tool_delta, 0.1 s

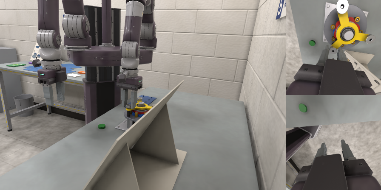R -324 262 703, 0 100 0, -30 0 -95, 50. L -46 291 763, 0 100 1, 91 0 -41, 31. Base. Camera 409, 1 31 95, 100 -4 0

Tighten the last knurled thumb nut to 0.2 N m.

R500500500 L500501500500500495469 B500500500
